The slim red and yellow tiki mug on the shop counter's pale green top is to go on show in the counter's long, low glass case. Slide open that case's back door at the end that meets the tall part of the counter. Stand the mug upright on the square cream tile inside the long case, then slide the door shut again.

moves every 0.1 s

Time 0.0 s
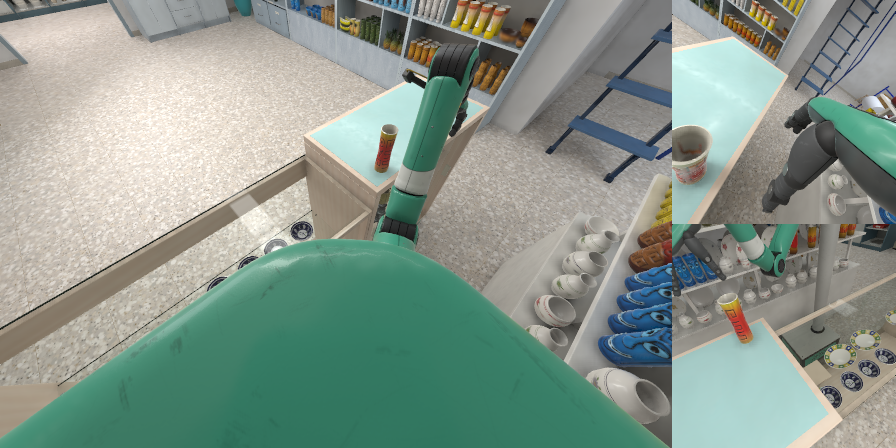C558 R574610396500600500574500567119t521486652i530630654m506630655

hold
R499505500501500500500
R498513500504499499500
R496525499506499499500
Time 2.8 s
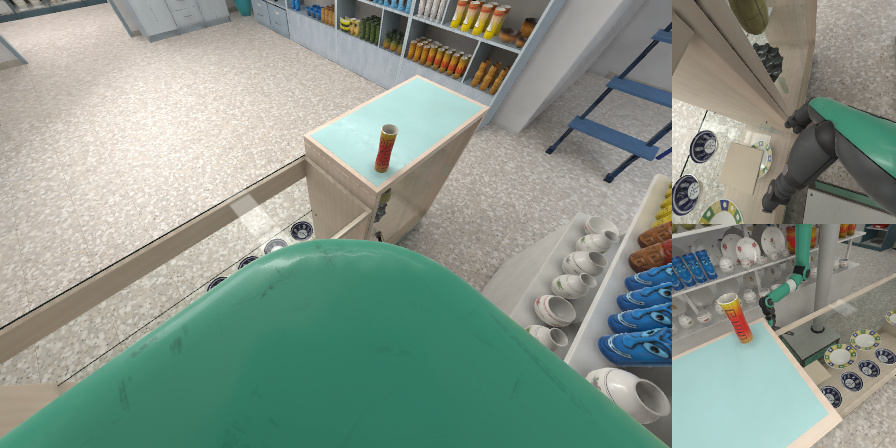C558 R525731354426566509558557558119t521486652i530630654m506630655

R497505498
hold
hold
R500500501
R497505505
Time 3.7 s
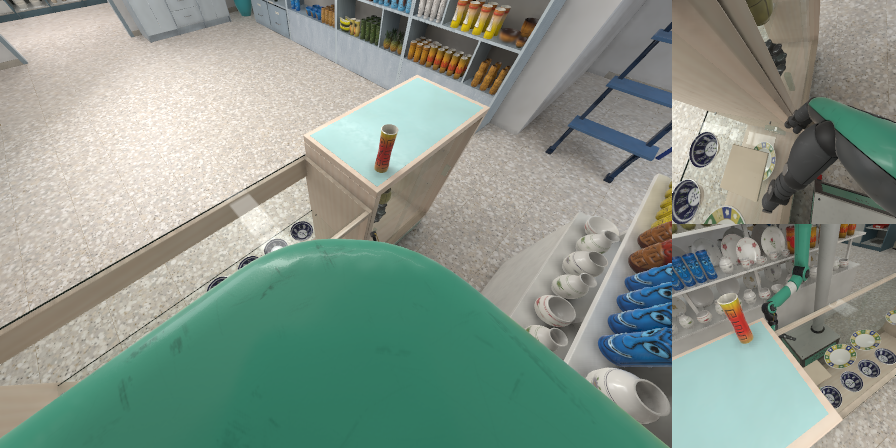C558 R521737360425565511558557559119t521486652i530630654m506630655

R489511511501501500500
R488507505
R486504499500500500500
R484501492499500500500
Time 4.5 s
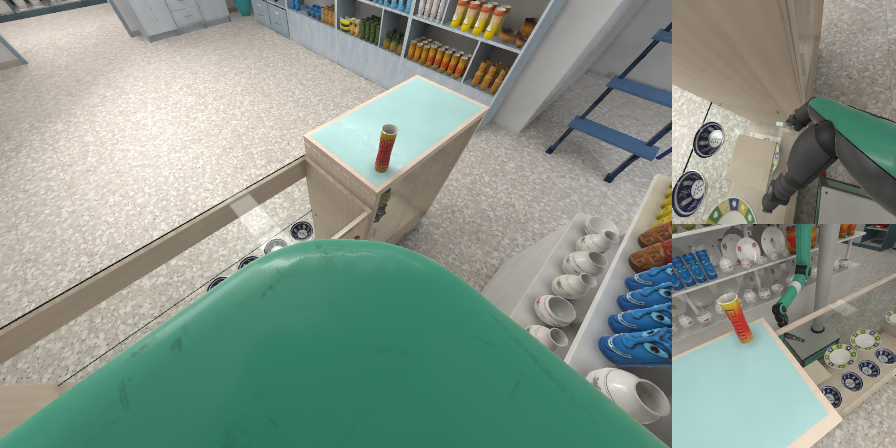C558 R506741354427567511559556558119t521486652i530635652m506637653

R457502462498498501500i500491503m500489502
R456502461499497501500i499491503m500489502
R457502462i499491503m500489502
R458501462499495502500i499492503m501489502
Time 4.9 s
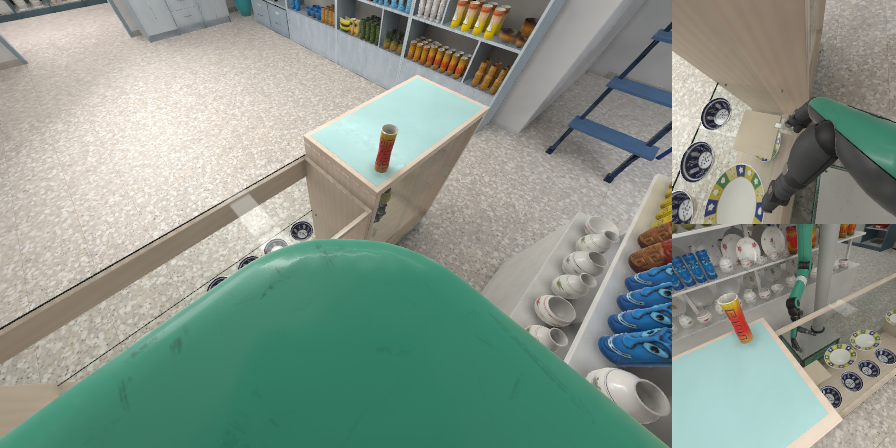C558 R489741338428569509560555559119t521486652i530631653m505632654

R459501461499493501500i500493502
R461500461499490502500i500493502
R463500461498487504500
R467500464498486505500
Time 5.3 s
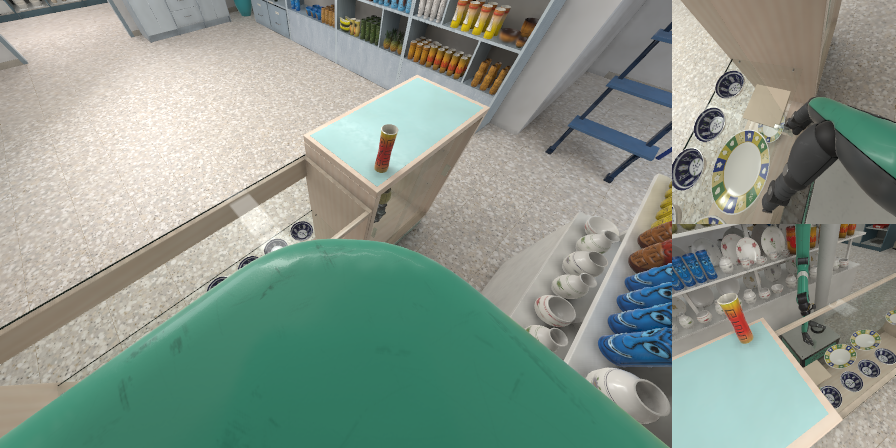C558 R473741321428569499552555566119t521486652i530626655m506626655

R472499468498487505500i500498501m500497500
R479499476498490504500i500501500m500499500
R487499484499493503500m500501499
R494500492499496502500i500501499m500505499
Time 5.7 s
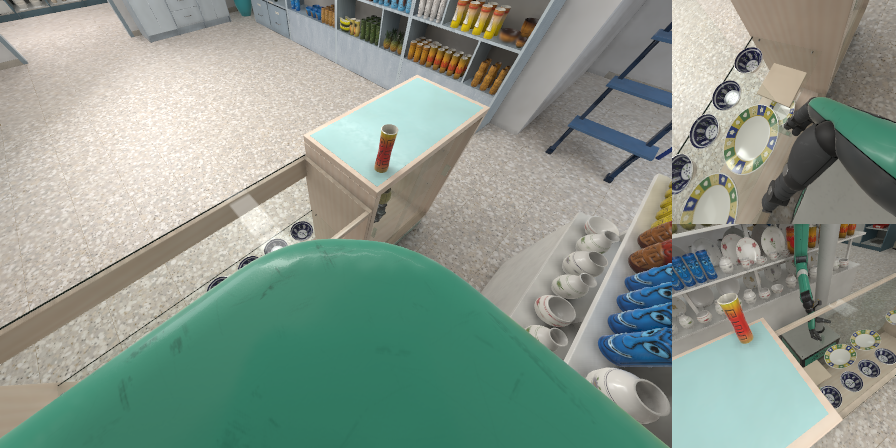C558 R463741310426566487539558572119t521486652i530626655m506624655

R498500498i500501499m500505499
Ri500501500m500505500
R499500499i500503499
hold
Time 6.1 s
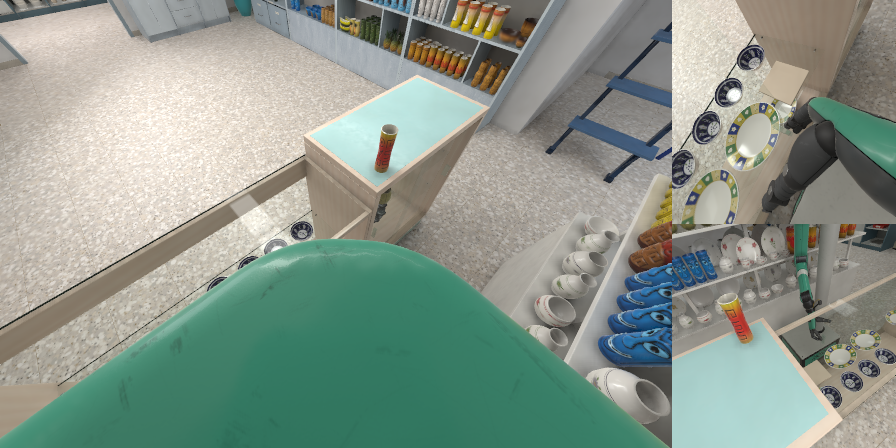C558 R463741310425565486538558572119t522486652i530628654m506630655

R500500499t500507502i500501500m500497500
R505497496t500513502m500491500
R511492493t500515501m500488500
R520484492500500499500t500511500m500489500
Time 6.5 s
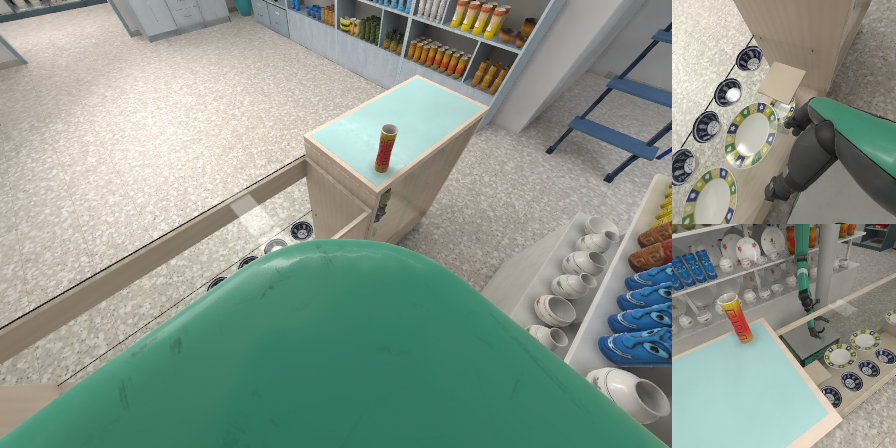C558 R467738307425565486538559572104t522500654i530628654m506621655

R527477494500499498500t500501500i500498501m500501500
R530470502500499496500t500505501i500489502m500497500
R531464509499500494500t500502500i500497501
R530462516499499493500t500501499i500495499
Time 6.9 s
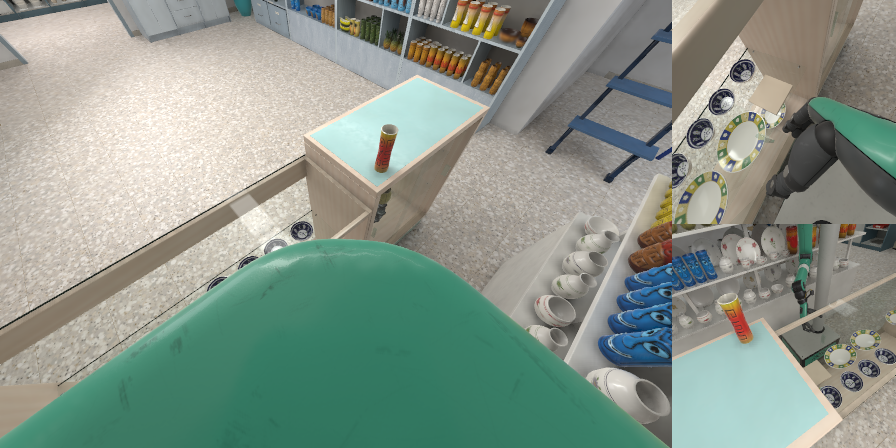C558 R480724309430570486542556572093t522504654i530620657m506617655

R529461521500499493500t500500499i500498498m500495500
R528461524500499493500i500494498
R527461525500499493500t500503500i500501500m500499500
R526462526500499493500t500516500i500494501m500495499
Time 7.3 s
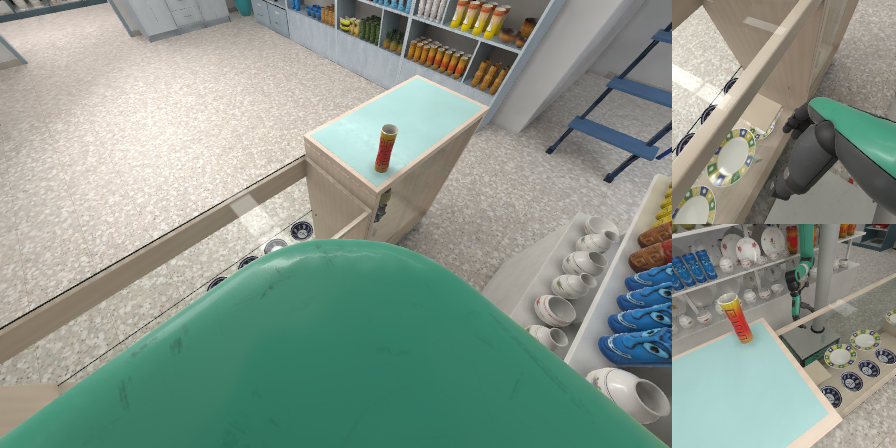C558 R493707319437577486546551572090t522505653i530617655m506613655

R526462526501500493500t499500500i500497500m500499500
R528462526501500494500i500498499
R529462525502500496500t500491500i500500499
R530463524504500497500
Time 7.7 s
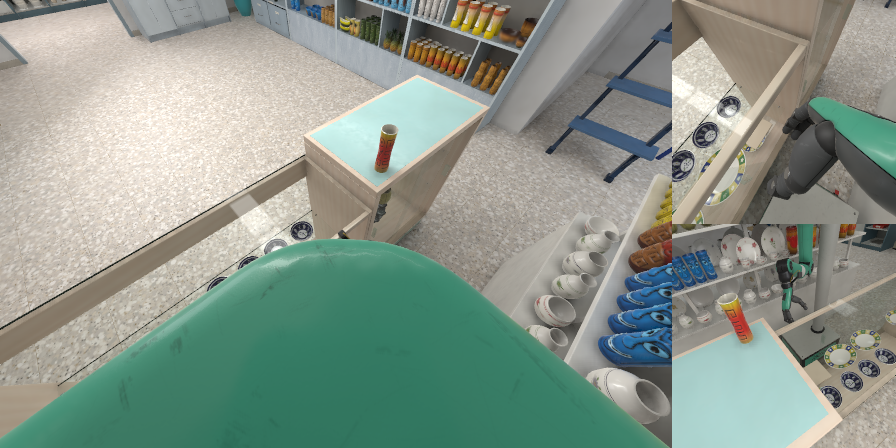C558 R505691330443581489550545574088t521505653i530613655m506612655

R530464523505500498500
R531464522505500499500
R531464522506500499500
R530464522507500500500
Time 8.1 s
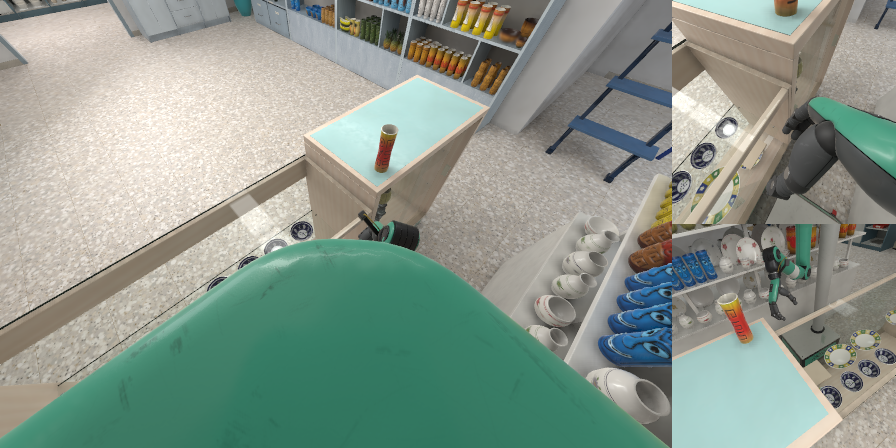C558 R519675341444583497551537578088t522504654i530613655m506612655

R530465522508500501500
R530465522508499501500
R530465523508499501500
R529465524508499501500
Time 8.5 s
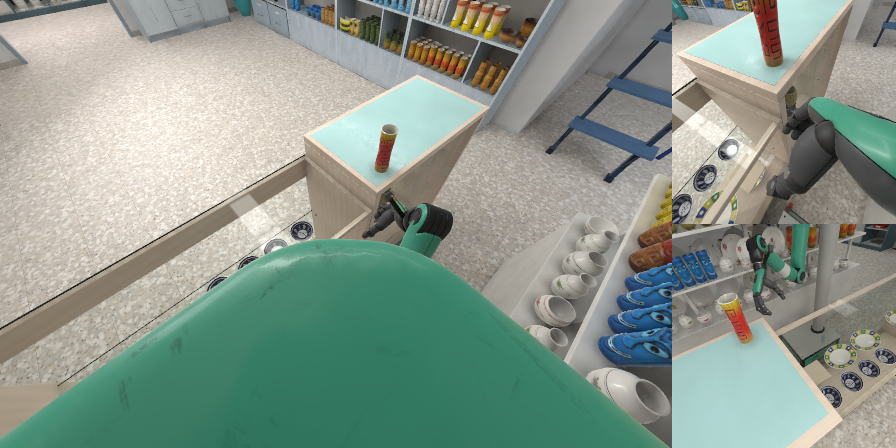C558 R532659352442581506549528582088t522504654i530613655m506612655

R527465525508498501500
R526465527508497502500
R524465529508497502500
R522465530508497502500
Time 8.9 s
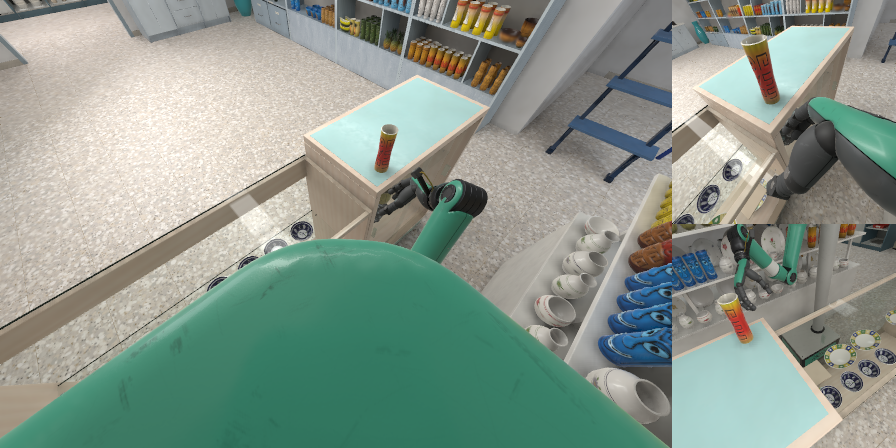C558 R543643364440579513544520588088t522504654i530613655m506612655

R521465532507496502500
R521466533507495503500
R519466533507495503500
R518466534507496503500
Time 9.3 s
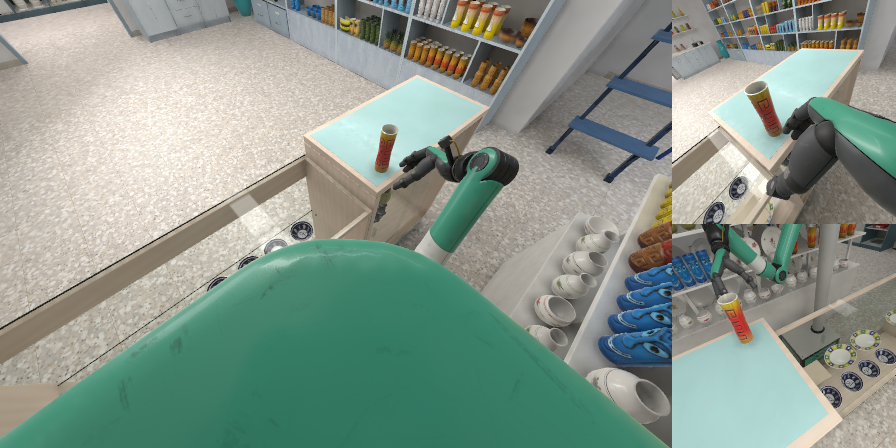C558 R552627380435574515536513592088t522504654i530613655m506612655

R518466535507496503500
R517466535507496503500
R516467534507496502500
R515470531507496502500
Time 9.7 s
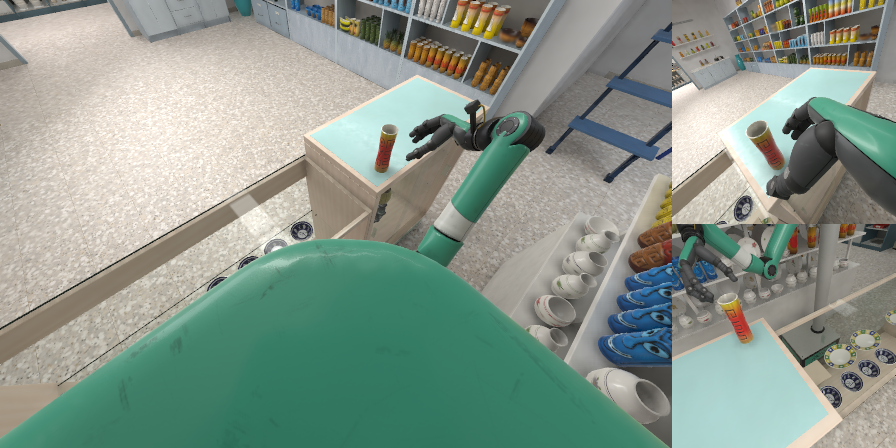C558 R559612395431570517528505596088t522504654i530613655m506612655

R513473528506497503500
R510480521504498502500
R506487514503499501500
R503494507
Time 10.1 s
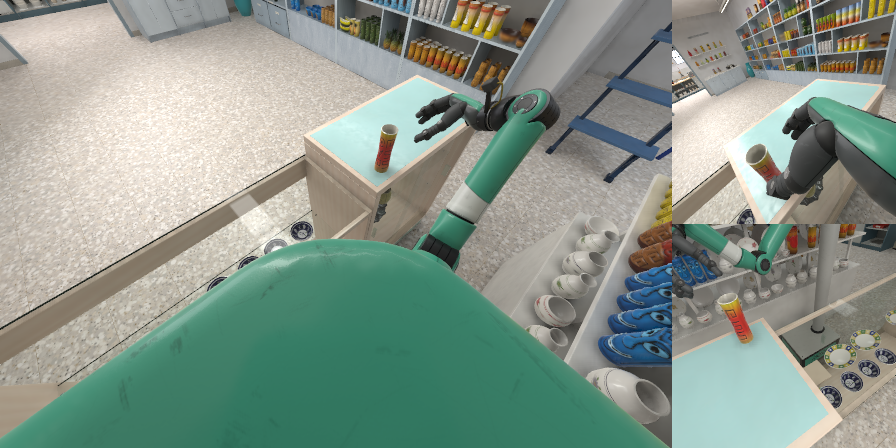C558 R563604403428567518524501597088t522504654i530613655m506612655

hold
hold
R496505504501499500500t500502500i500497500m500497500
R491512508500497500500t500507500i500491500m500492500
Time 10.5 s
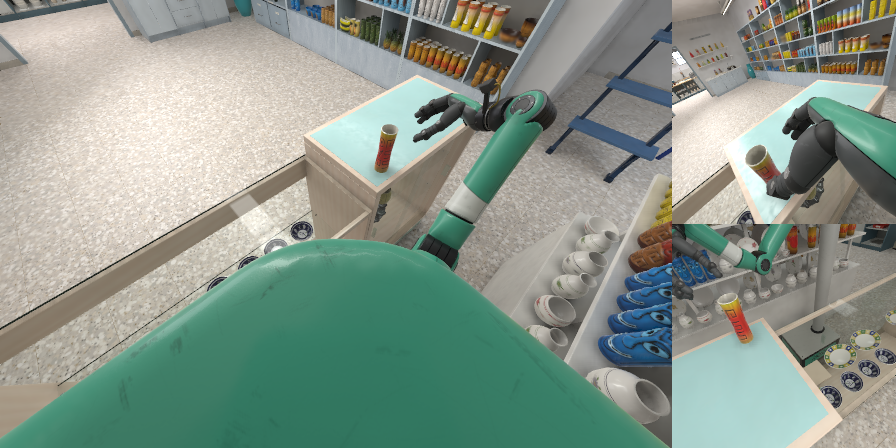C558 R562606405428567517523500597086t522505654i530611655m506611655

R486520514500494500500t500511500i500488500m500489500
R482526518500492500500t500510500i500495500m500495500
R476531519500492500500t500503500i500495500m500495500
R473531517500493500500t500502500i500498500
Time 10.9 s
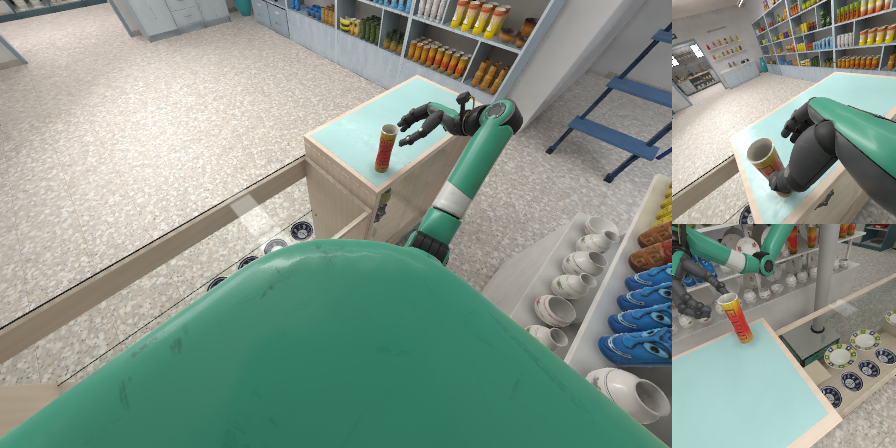C558 R552618412426567508511500599068t522514654i530602655m506602655

R474526511500496500500i500497500
R478519505t500512499i500492499m500496499
R483513502t500499500i500499500m500499500
R489508501501500500500t500500499i500501500m499500500
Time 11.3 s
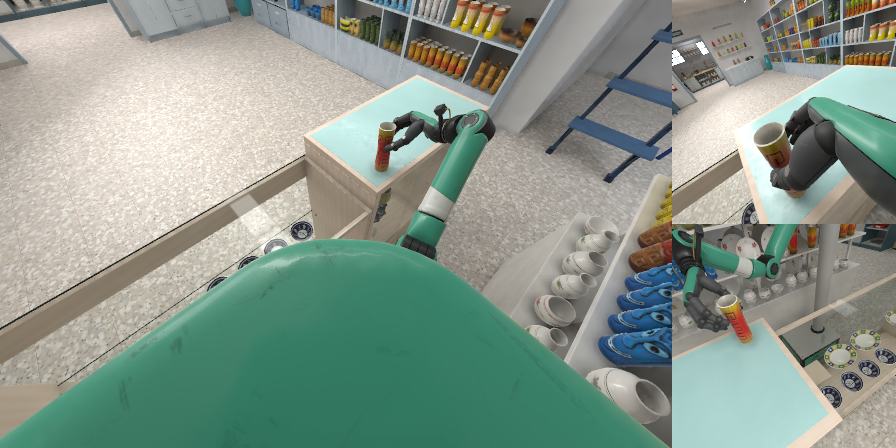C558 R544626414426567507509500600059t522518653i530597654m506599654

R494504501t500496500
R498501500t500499500i500502500
Rm500501500
hold
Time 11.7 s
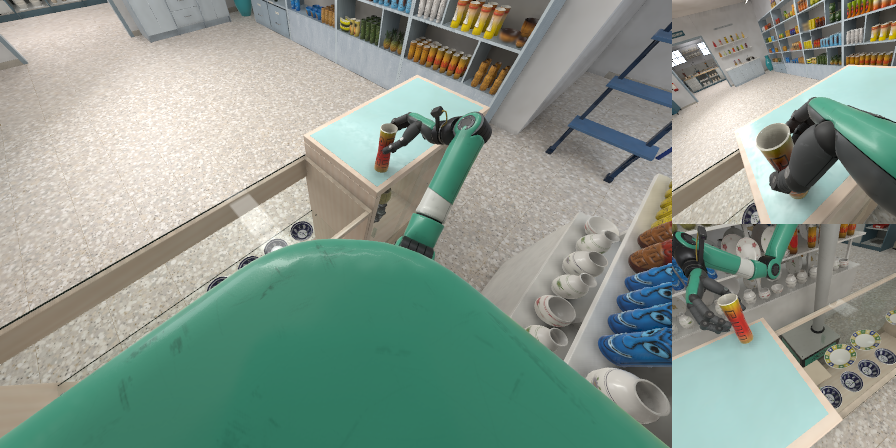C558 R543626414426567507509500600065t521515653i530600654m506600655

hold
Ri500497500m500497500
Ri500495500m500495500
Rm500495500
Ri500495500m500495500
Ri500495500m500495500
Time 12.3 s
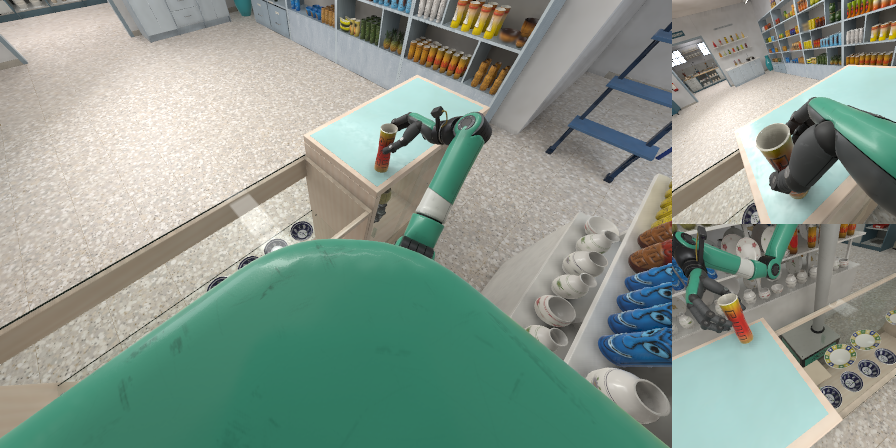C558 R543626414426567507509500600060t521515653i530595654m506595655

Ri500495500m500495500
Ri500495500m500495500
Ri500496500m500495500
Ri500496500m500495500
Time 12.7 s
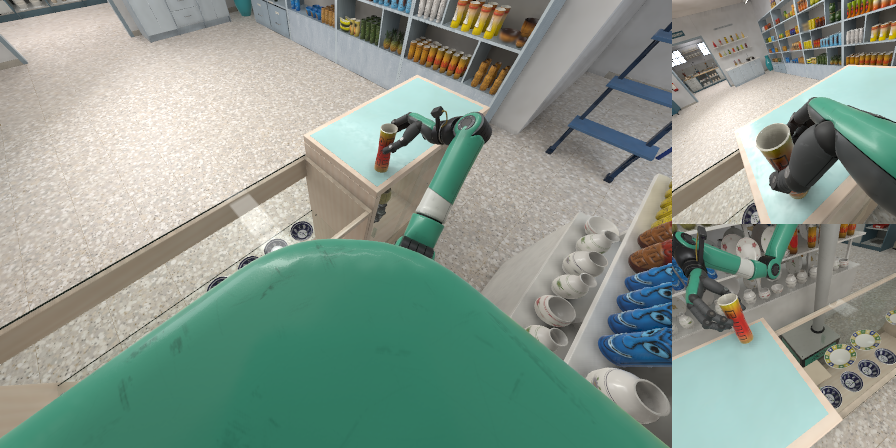C558 R543626414426567507509500600053t521515653i530589654m506588655

Ri500496500m500495500
Ri500495500m500499500
Ri500495500
Rt501509499i500498499m500497499
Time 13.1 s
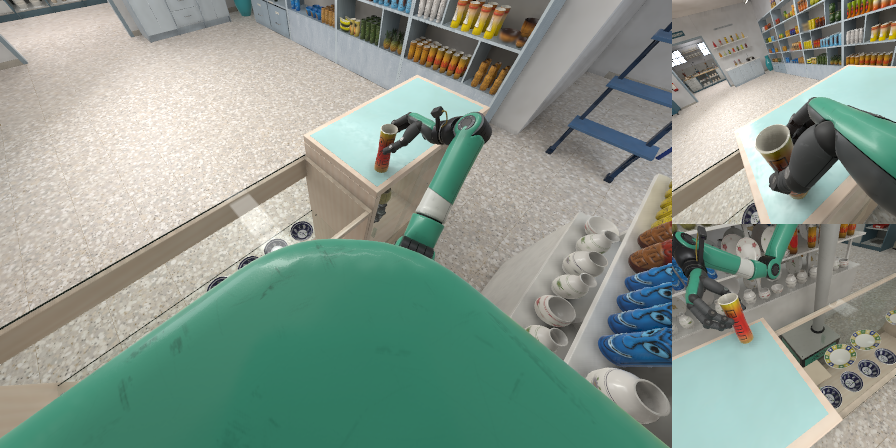C558 R543626414426567507509500600052t521513653i530585655m506586655

Rt502522498i500491498m500493498
Rt503533494i500484495m501490496
Rt502535493i499481494m501488496
R500498500t502535493i499479494m501486496
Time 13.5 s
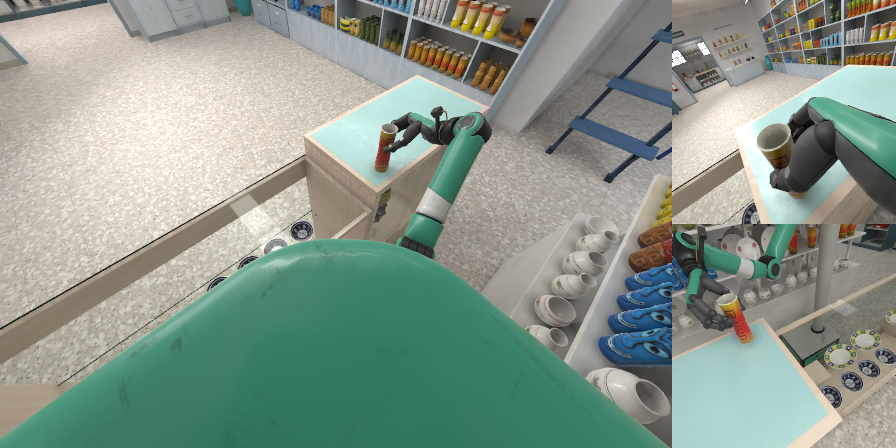C558 R543626414426567507509500600048t522517653i530585654m506586654

R500492501
R501484500
R503478493
R505475485500499500500
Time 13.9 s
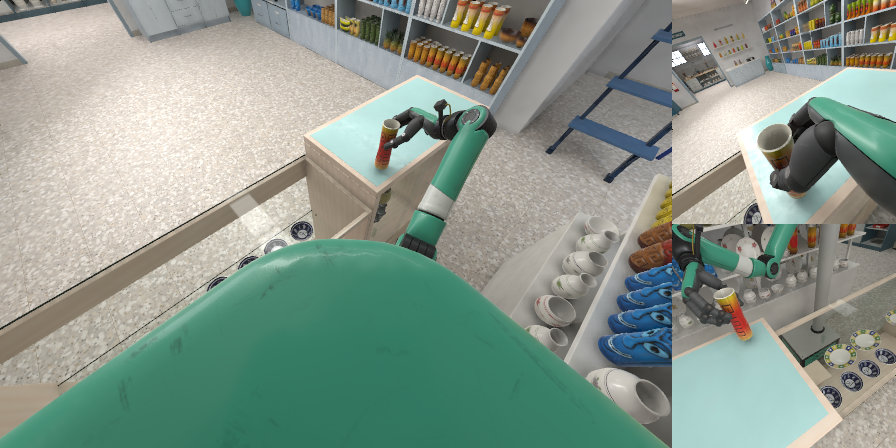C558 R543621413426567507509500600047t521517653i530584654m506585655

R508480474499498500500
R512488464499498500500
R514499456500497500500
R513508453499497500500
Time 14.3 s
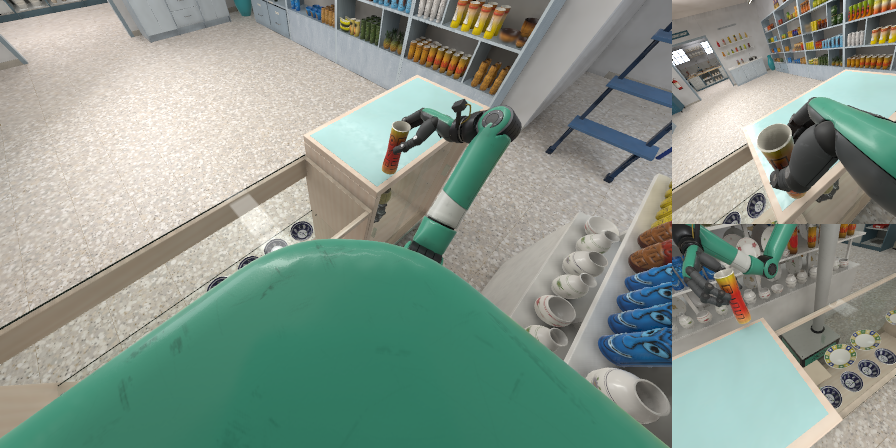C558 R548615398426567505506500600047t521517653i530584654m506585655

R510518454499497500500
R506525457499496500500
R501533463
R496539468499497500500
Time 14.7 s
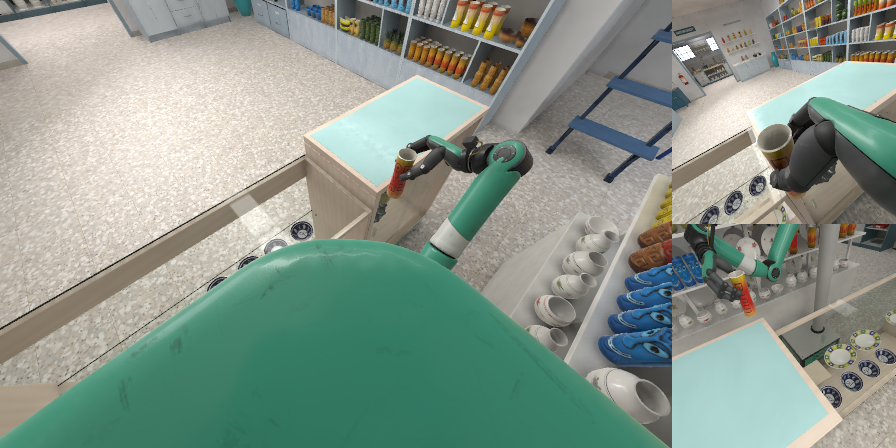C558 R551626379426568502503500600047t521517653i530584654m506585655

R492544473500497501500
R490545477500498501500
R487545480
R485546482499498500500
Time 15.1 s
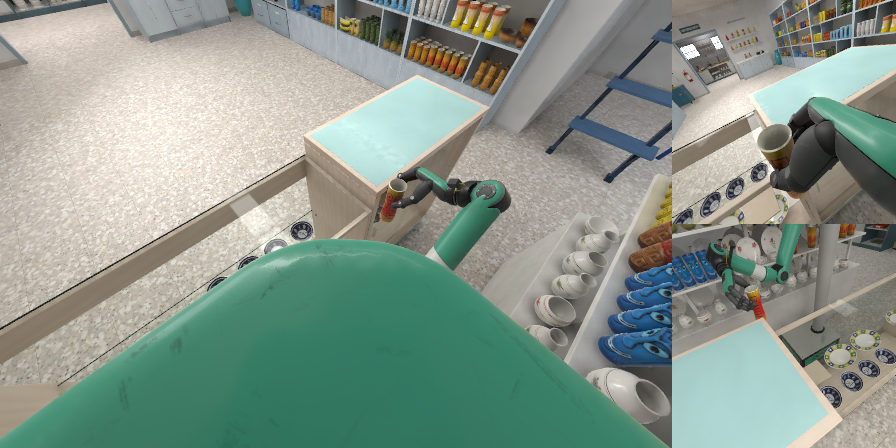C558 R546646368426567501501500600047t521517653i530584654m506585655

R485546484
R485546484500499500500
R484546484500499500500
R483546485
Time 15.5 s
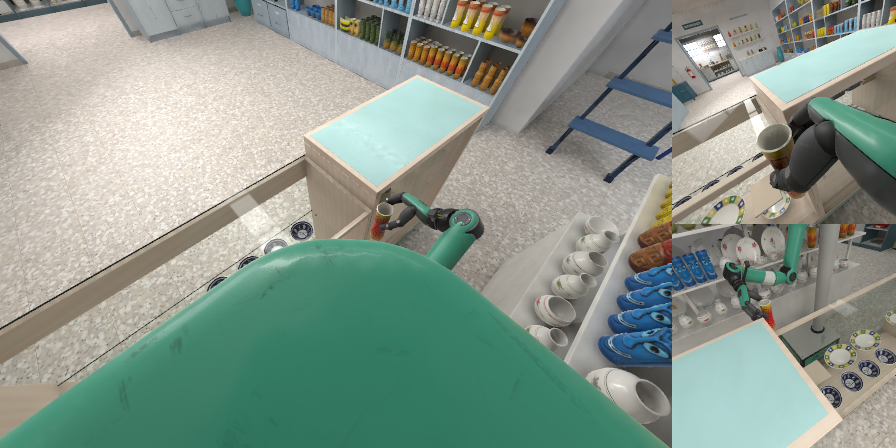C558 R539667361426567499499500600047t521517653i530584654m506585655

R482546487
R481546487
R480545488500499500500
R479544490
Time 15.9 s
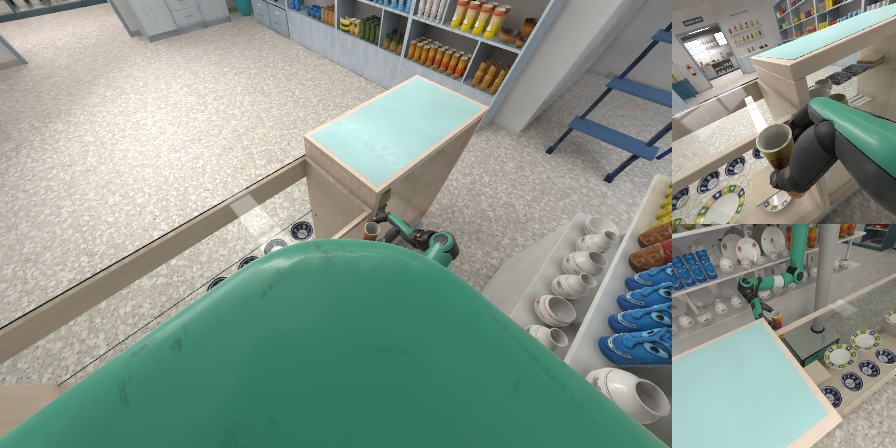C558 R531688355426567498498500600047t521517653i530584654m506585655

R476544493
R473543496
R470540502
R467537506500499500500
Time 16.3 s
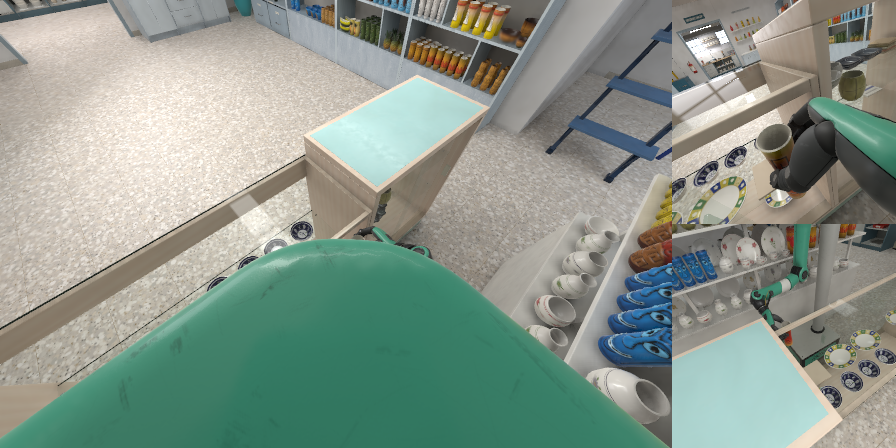C558 R518708353425567498497500600047t521517653i530584654m506585655

R466535510
R465533514
R463531516501500500500
R463530517
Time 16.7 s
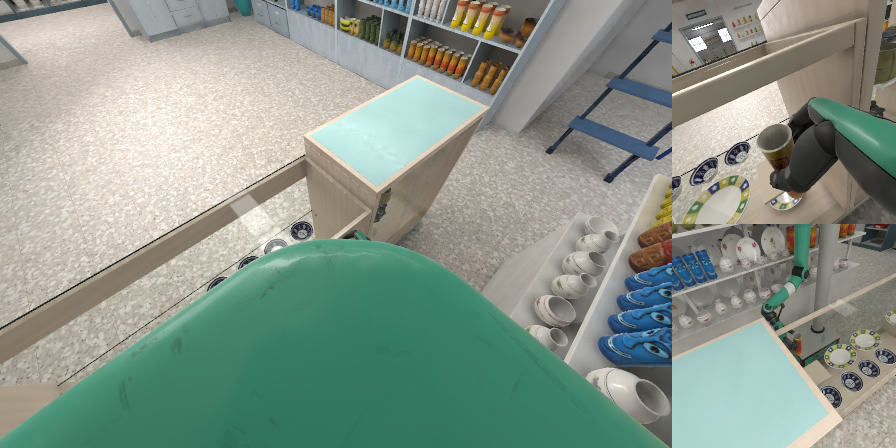C558 R502724359425566496495500600047t521517653i530584654m506585655

R463529518
R463527519
R465524517501500500500
R470521515
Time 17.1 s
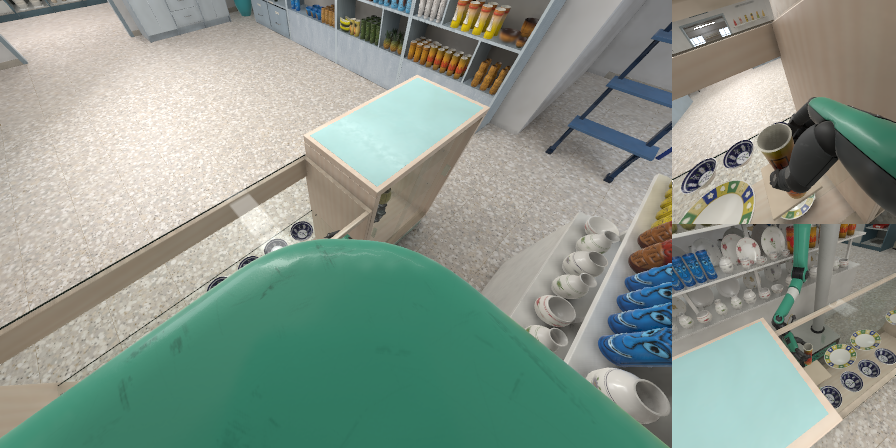C558 R486737366425566496494500600047t521517653i530584654m506585655

R477515512501501500500
R485508509
R493503505
hold
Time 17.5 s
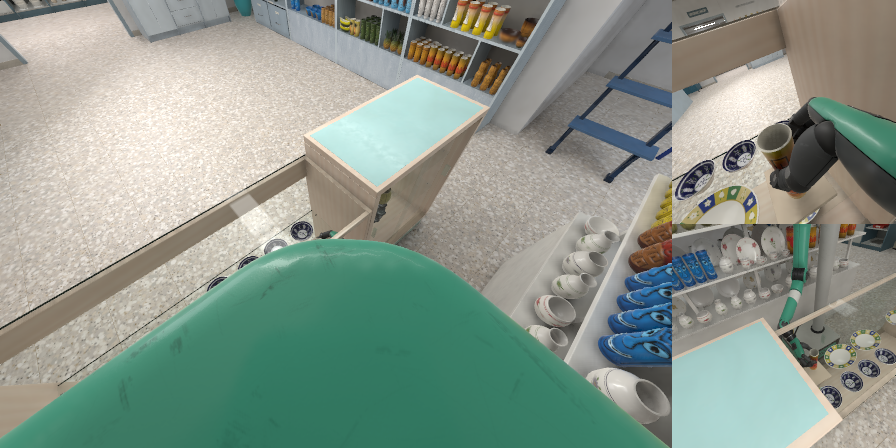C558 R478742369425566497495499600047t521517653i530584654m506585655

hold
hold
hold
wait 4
R495503505500500499500
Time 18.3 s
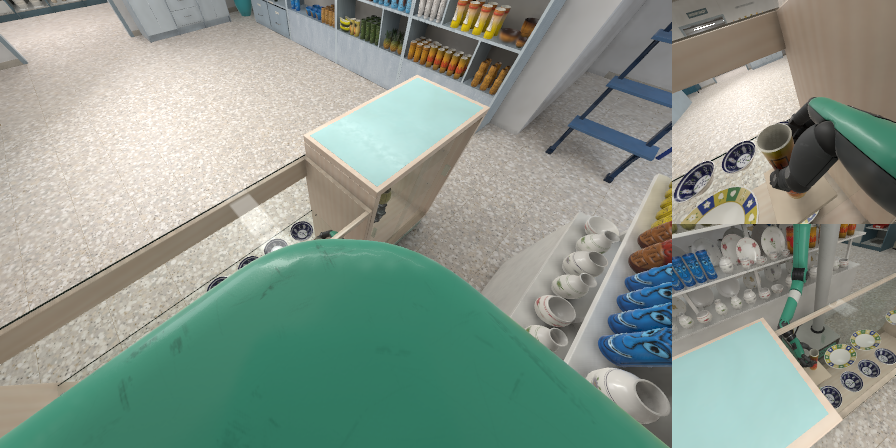C558 R478742370425566497495499600047t521517653i530584654m506585655

R490508509
R489515511501500498500
R490519510
R493515507
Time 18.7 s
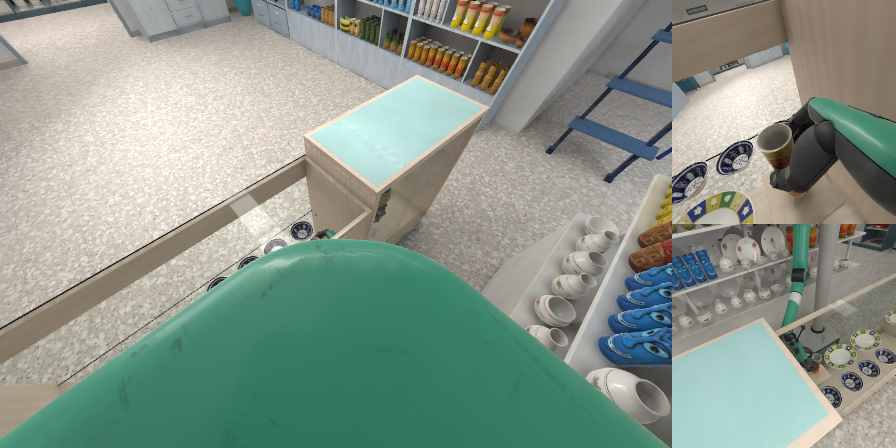C558 R474749374427568497495498600047t521517653i530584654m506585655

R497509503
R499506501
R500505501
R501503500
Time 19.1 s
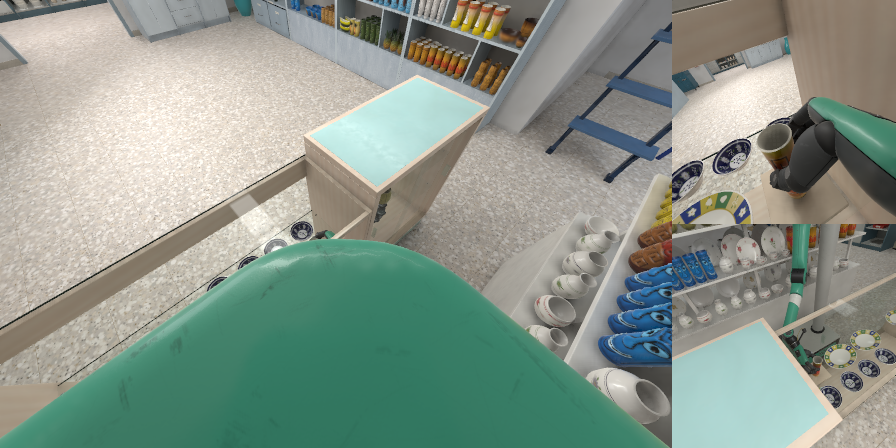C558 R473752375427568498495498600047t521517653i530584654m506585655

R500501499500500499500
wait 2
Rt502527496i500485496m500490497
R500499500t501509499i500495499m500496499
Rt500499500i500501500m500501500
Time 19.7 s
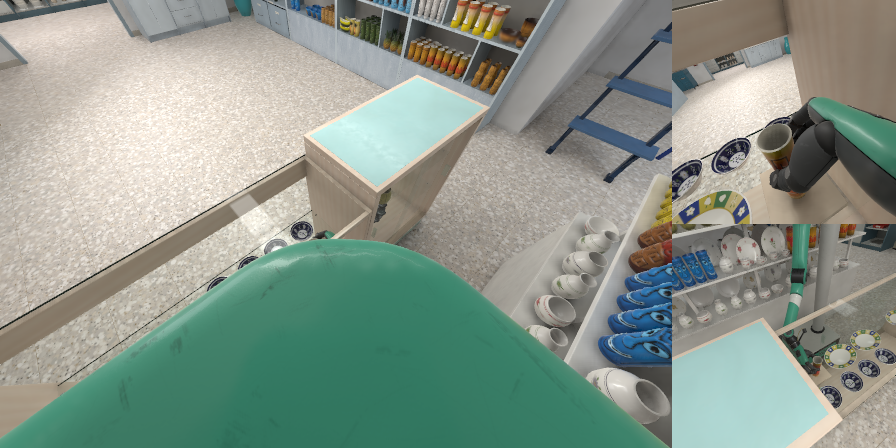C558 R473752375427569498495498600050t521515653i530585654m506586655

Rt500499500i500501500
Rt500499500i500502500m500502500
R501499500t500499500i500502500m500502500
R506499500t500496500i500508500m500507500
R513498500t500492500i500515500m500515500
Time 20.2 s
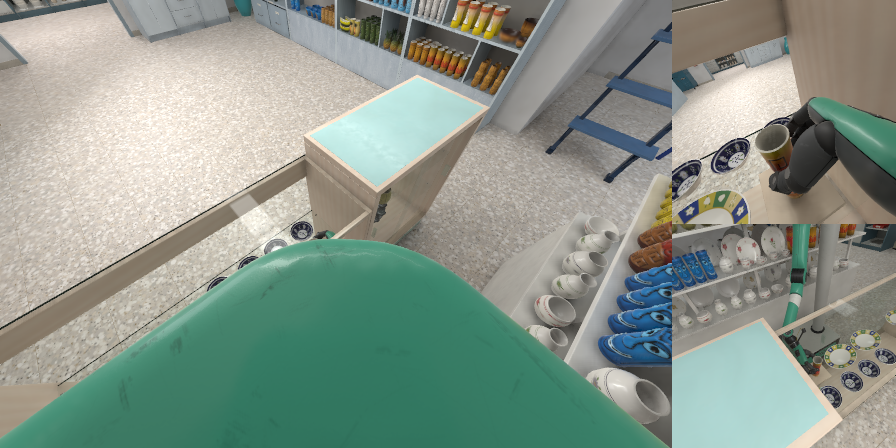C558 R475752375427569498495498600059t521512653i530591655m506591655

R518497500t500489500i500519500m500518500
R521497500t500487500i500519500m500520499
R525497497500501500500t500485500i500518500m500518499
R527496492499502500500t500484499i500516500m500518500
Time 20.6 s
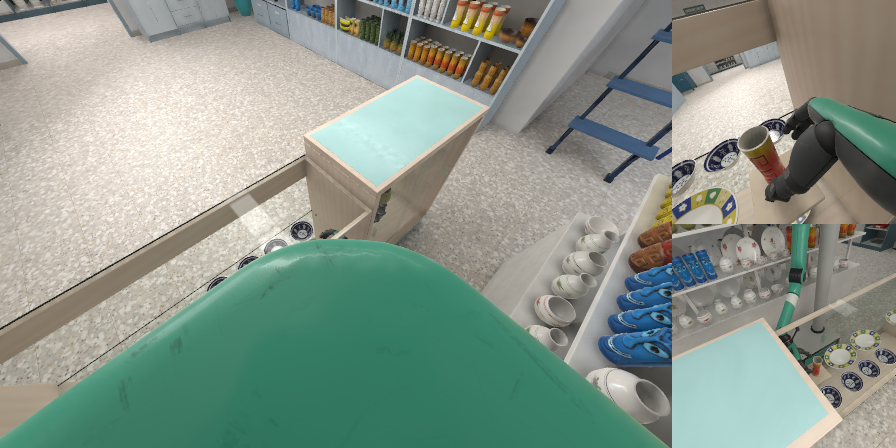C558 R485750374427569499497498600100t521495654i530615655m506615655

R522497480496505500500t501488498i500514500m500518500
R514497469494508499500
R504497457492510499500i500507498
R497496451491512499500
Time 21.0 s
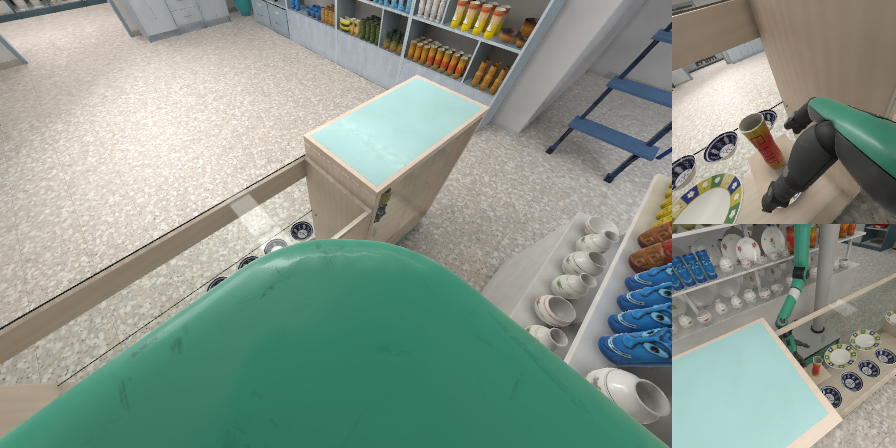C558 R490749359428570501510508599119t522486652i530626655m506630655

R490495449491512498500i500503499
R486495449491511499500
R484495450491509500500
R483495450492508500500
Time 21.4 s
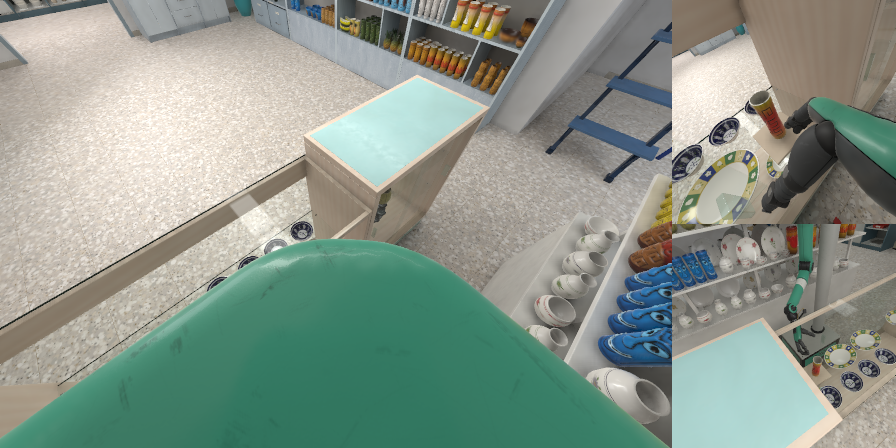C558 R485747337430572504526521594119t522486652i530629654m506630655

R483495451492508501500
R483494451492508502500
R483494452491507502500
R482494453491505503500
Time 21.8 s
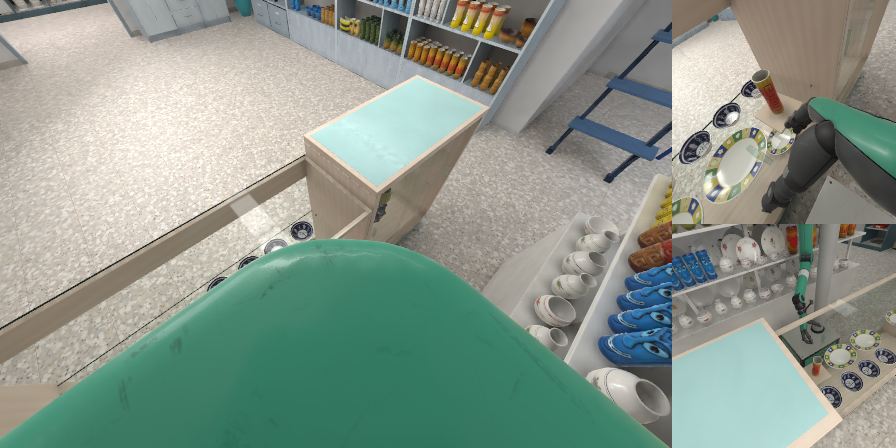C558 R478744315430571503537533587119t522486652i530629654m506630655

R479494454492504504500
R476493456493503504500
R474493463493501505500
R475494472494499506500
